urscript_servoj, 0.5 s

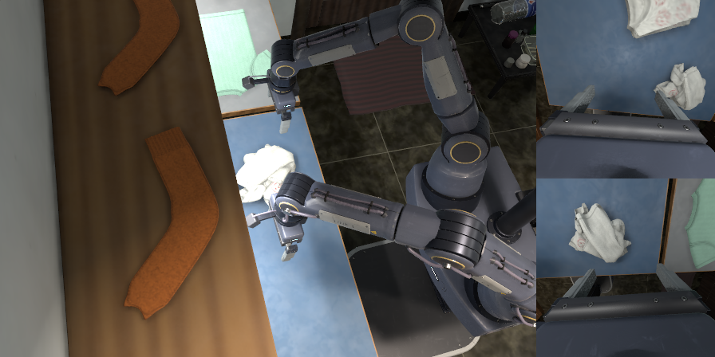R joints 30 28 4 85 -23 60 -16, 458 -454 223, 0 0 -100, 0 -100 0, 110. L joints -37 63 -5 55 -15 71 40, 554 -105 245, 7 0 -100, 0 -100 0, 110. Torso joints 578. Base. Camera 774 295 1450, -17 -41 -90, -96 26 7
servoj([0.5235, 0.4839, 0.0725, 1.4838, -0.4011, 1.0496, -0.2821]) # right
rq_move(0) # right
servoj([-0.6417, 1.1038, -0.0855, 0.9523, -0.2697, 1.2367, 0.6930]) # left
rq_move(0) # left
set_torso([0.578])
set_base([0.000, 0.000, 0.0000])

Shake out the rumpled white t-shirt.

servoj([0.5224, 0.4837, 0.0727, 1.4829, -0.4015, 1.0508, -0.2811]) # right
servoj([-0.6410, 1.1034, -0.0852, 0.9515, -0.2694, 1.2374, 0.6921]) # left
set_base([0.026, -0.071, 0.0019])
